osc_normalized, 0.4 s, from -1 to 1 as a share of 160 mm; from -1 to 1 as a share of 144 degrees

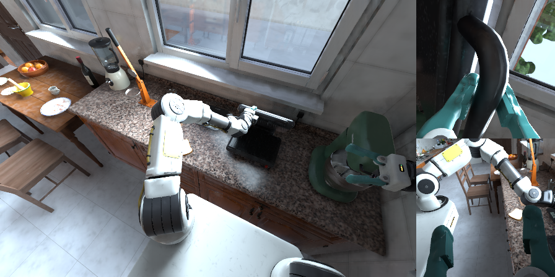R 345 -192 539, -6 99 -12, 99 7 10, 72. L 661 110 315, 96 -9 -26, 26 -1 97, 13. Camera 6 33 904, 54 27 -80, 45 -89 0

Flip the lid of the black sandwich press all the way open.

[0.007, -0.001, -0.002, 0.000, 0.000, 0.000, -1.00, 0.502, 0.002, 0.215, 0.000, -0.025, -0.001, 1.00]
